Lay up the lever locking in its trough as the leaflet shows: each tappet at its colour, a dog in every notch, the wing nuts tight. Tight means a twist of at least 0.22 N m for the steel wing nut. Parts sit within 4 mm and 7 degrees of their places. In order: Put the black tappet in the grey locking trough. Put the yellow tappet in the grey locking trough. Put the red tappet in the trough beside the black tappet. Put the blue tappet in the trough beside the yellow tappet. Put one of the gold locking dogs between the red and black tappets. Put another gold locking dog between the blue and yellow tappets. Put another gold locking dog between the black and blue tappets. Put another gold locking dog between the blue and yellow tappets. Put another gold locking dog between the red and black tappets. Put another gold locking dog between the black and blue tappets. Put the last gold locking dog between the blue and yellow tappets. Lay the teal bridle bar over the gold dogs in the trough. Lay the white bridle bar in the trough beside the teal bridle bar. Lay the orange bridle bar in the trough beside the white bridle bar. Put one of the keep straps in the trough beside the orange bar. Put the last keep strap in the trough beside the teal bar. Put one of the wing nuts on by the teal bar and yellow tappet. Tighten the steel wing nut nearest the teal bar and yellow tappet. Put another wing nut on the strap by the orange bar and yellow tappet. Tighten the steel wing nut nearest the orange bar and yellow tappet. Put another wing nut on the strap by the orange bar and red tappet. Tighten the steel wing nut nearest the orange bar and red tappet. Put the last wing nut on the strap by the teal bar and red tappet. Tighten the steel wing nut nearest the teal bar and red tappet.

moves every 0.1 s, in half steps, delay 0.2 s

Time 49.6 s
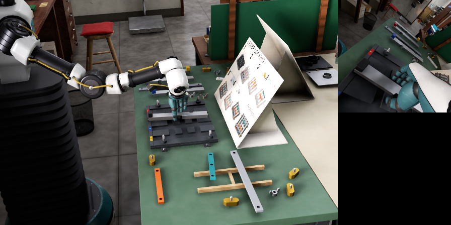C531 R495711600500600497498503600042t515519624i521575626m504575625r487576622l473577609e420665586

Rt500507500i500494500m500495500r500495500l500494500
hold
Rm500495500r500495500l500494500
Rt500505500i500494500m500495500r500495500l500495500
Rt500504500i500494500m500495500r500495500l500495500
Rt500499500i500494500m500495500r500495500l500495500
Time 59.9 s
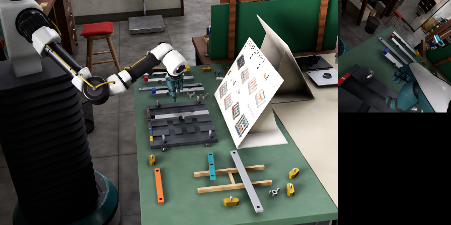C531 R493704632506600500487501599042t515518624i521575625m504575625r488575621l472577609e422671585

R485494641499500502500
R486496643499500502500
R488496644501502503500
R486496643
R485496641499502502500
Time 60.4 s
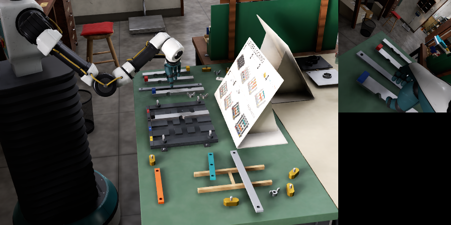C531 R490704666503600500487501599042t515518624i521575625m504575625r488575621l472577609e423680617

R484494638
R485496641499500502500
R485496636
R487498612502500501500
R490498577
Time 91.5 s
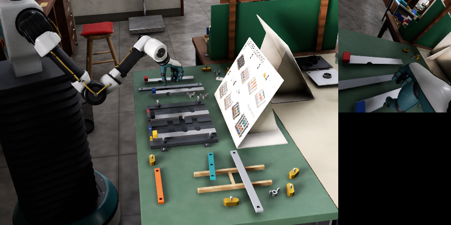C531 R489704668498600501553500585042t515518624i520575625m504575625r487575622l472577609e411690619

R485496605501430498500
R488494583501444498500
R491496558501458498500
R494498530501478498500
hold
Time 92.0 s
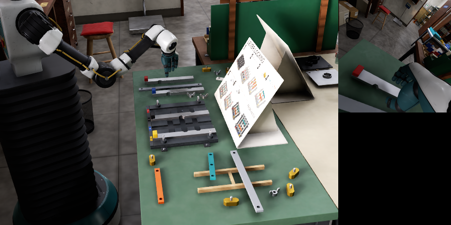C531 R486704691499600500500500600042t515518624i520575625m504575625r487575622l472577609e419681641

R497498503
hold
hold
hold
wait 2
R498498499
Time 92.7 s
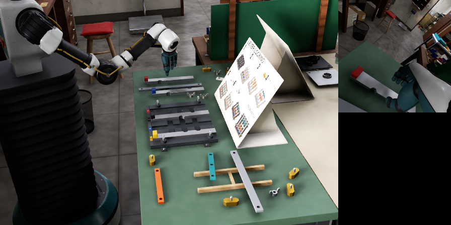C531 R486705694499600500493500600042t515518624i520575625m504575625r487575622l472577609e420679644

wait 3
R497508501
R498522499
R498538499
R498542499
R498538499
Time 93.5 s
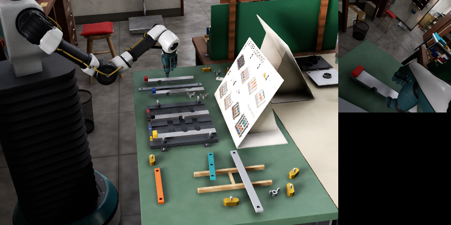C531 R486707693499600500493500600042t515518624i520575625m504575625r487575622l472577609e419680644

R498526499
R498512499
R498506499
hold
hold
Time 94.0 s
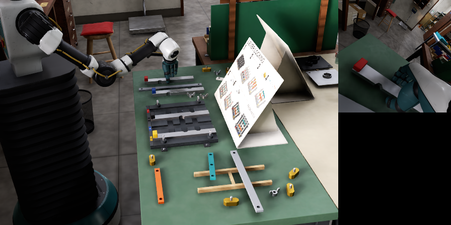C531 R486715693499600500494500600042t515518624i520575625m504575625r487575622l472577609e418681643

hold
R497496501t500504500i501496500m500495500r500495500l500495500
hold
Ri500496500m500495500r500495500l500495500
Rt500503500i500496500m500495500r500495500l500495500
Rt500503500i500496500m500495500r500495500l500495500
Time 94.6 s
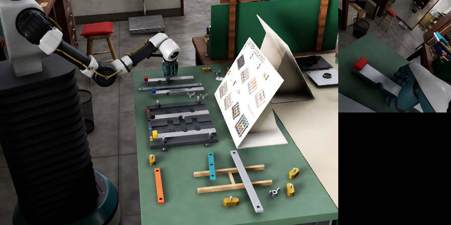C531 R486716693499600500494500600035t515521624i521571625m504570625r487571622l472573609e418681643

Ri500496500m500495500r500495500l500495500
Rt500503501i500496501m500500499r500499500l500495500
Rt500503500i500496500l500495500
Rt500501500i500501500m500498499r500499500
Rt501516495i499492497m500493498r500497499
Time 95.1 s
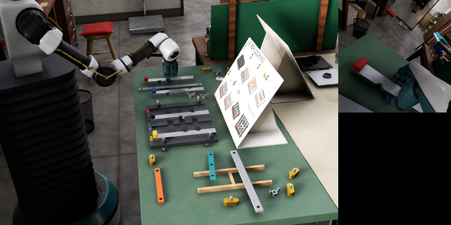C531 R486716693499600500493500600028t515524624i521567625m504567626r487567622l472566609e418681643

Rt503531488i499483494m501489497r501494498
Rt505541481i499477491m501486495r501492498
Rr501493498
Ri499477491m500485495l500499500
R497494501r500492498
R497492501
R497486501
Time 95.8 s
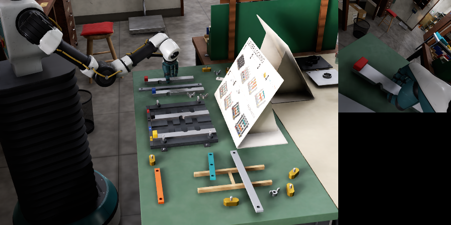C531 R486716693499600500493500600024t515528624i520566625m504566625r488567622l472563609e418681643

R497480501
R499458497501500498500
R499428491
R502412471t500540481i501476491
R504418438499498497500
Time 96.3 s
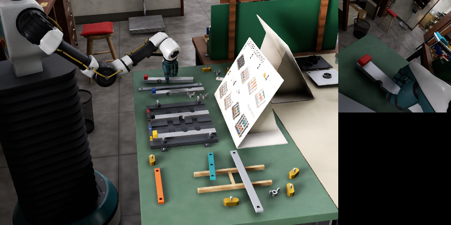C531 R486714693499600500493500600023t519527624i519566625m503564625r487563621l472562609e418681643

R509444408499496497500
R509468393t499540481
R508486391500496500500
R508492391501496498500
R509490393t498540481
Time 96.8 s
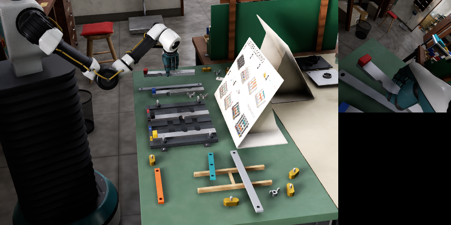C531 R488700675501600500491500600023t518527624i520566625m503565625r487563621l472562609e423680625

R510492391499498497500
R510492391499498497500
R510492391501496498500
R510492391501496498500
R511490389501496498500
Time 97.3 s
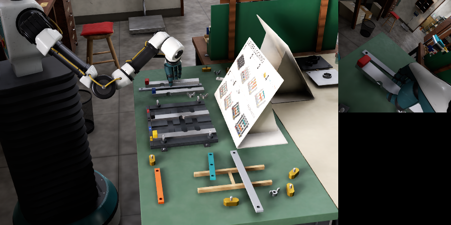C531 R491700651503600500489500599023t517527624i520566625m503565626r487564621l472562609e424678604

R511494394499496497500t498539481
R514502403
R512514430499498497500
R506526464
R499526491
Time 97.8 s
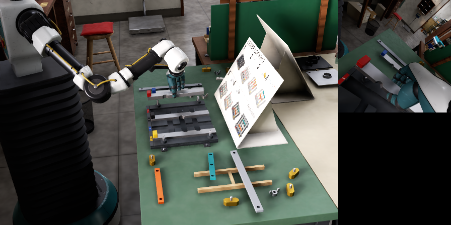C531 R495701625505600500485500599023t516527624i520566625m503565626r487564622l472562609e424669584

R497514501
hold
R496492501
Rm502486493
hold
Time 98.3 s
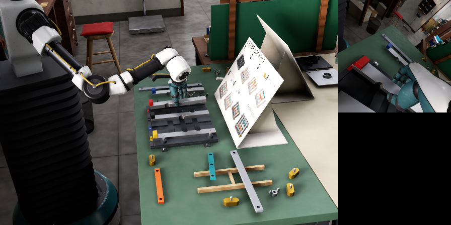C531 R496707620505600500485500599024t515527624i520566625m503565626r487564622l472562609e423669583

R497490501
hold
R497494503501498498500
R497498503501496498500
R497502503501496498500
R497502501
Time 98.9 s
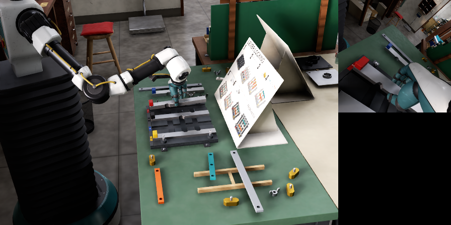C531 R496707621505600500485501599024t515527624i520566625m505565625r487565622l472562609e423669583

R498502499
R496500499
R496498499
R496494499
R497492497
